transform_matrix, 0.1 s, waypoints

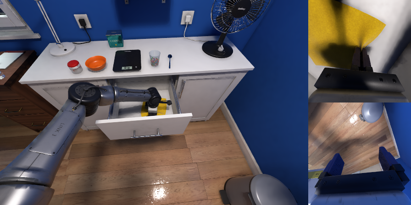R 365 -504 1060, 0 0 -100, 0 -100 0, 94. L 607 171 596, 1 0 -100, -96 -28 -1, 4. Base. Head 20 54. Camera 228 25 1276, 54 20 -81, 35 -94 0
right matrix: 1.000 0.001 0.000 0.365 0.001 -1.000 -0.001 -0.504 0.000 0.001 -1.000 1.060; gripper: 0.094
left matrix: 0.281 -0.960 0.005 0.607 -0.960 -0.281 0.002 0.171 0.000 -0.006 -1.000 0.596; gripper: 0.004
base: 0.000 0.000 0.000
head: 0.355 0.951

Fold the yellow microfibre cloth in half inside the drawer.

left matrix: 0.281 -0.960 0.000 0.596 -0.960 -0.281 0.002 0.169 -0.002 0.000 -1.000 0.601; gripper: 0.000
